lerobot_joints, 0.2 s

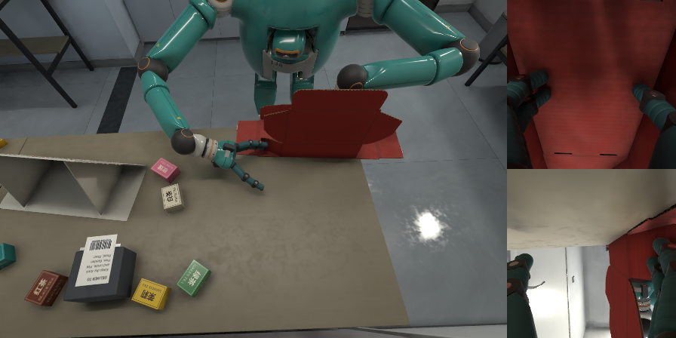R joints 68 58 -45 83 -52 58 15, 554 -94 839, 1 89 -46, -100 1 0, 126, tips 0 -75 145, 12 74 147, -12 72 148. L joints 89 60 -64 120 -97 88 78, 423 124 819, 0 -6 -100, 100 -1 0, 92, tips 0 55 146, 12 -54 146, -12 -54 147. Torso joints 400. Base. Camera 959 -71 1491, -51 -6 -86, -5 100 -4
{"right_j1.pos": 67.6, "right_j2.pos": 57.8, "right_j3.pos": -44.6, "right_j4.pos": 83.5, "right_j5.pos": -51.9, "right_j6.pos": 57.5, "right_j7.pos": 15.0, "right_grip.pos": 100, "right_thumb_x.pos": 0.0, "right_thumb_y.pos": -75.2, "right_thumb_z.pos": 145.3, "right_index_x.pos": 11.5, "right_index_y.pos": 74.2, "right_index_z.pos": 146.8, "right_middle_x.pos": -11.5, "right_middle_y.pos": 71.7, "right_middle_z.pos": 147.8, "left_j1.pos": 88.9, "left_j2.pos": 59.9, "left_j3.pos": -63.8, "left_j4.pos": 120.1, "left_j5.pos": -97.5, "left_j6.pos": 87.7, "left_j7.pos": 78.3, "left_grip.pos": 73, "left_thumb_x.pos": 0.0, "left_thumb_y.pos": 55.1, "left_thumb_z.pos": 145.8, "left_index_x.pos": 11.5, "left_index_y.pos": -53.8, "left_index_z.pos": 145.6, "left_middle_x.pos": -11.5, "left_middle_y.pos": -54.1, "left_middle_z.pos": 146.8, "t1.pos": 400.2, "forward.pos": 0.0, "left.pos": 0.0, "turn_left.pos": 0.0}

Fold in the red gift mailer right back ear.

{"right_j1.pos": 66.0, "right_j2.pos": 59.1, "right_j3.pos": -45.4, "right_j4.pos": 90.1, "right_j5.pos": -53.4, "right_j6.pos": 53.3, "right_j7.pos": 18.2, "right_grip.pos": 100, "right_thumb_x.pos": 0.0, "right_thumb_y.pos": -75.3, "right_thumb_z.pos": 145.0, "right_index_x.pos": 11.5, "right_index_y.pos": 74.1, "right_index_z.pos": 146.8, "right_middle_x.pos": -11.5, "right_middle_y.pos": 74.2, "right_middle_z.pos": 146.8, "left_j1.pos": 87.9, "left_j2.pos": 60.3, "left_j3.pos": -64.2, "left_j4.pos": 121.4, "left_j5.pos": -99.9, "left_j6.pos": 86.4, "left_j7.pos": 79.3, "left_grip.pos": 73, "left_thumb_x.pos": 0.0, "left_thumb_y.pos": 55.2, "left_thumb_z.pos": 145.8, "left_index_x.pos": 11.5, "left_index_y.pos": -54.0, "left_index_z.pos": 148.0, "left_middle_x.pos": -11.5, "left_middle_y.pos": -54.4, "left_middle_z.pos": 146.8, "t1.pos": 399.7, "forward.pos": 0.0, "left.pos": 0.0, "turn_left.pos": 0.0}
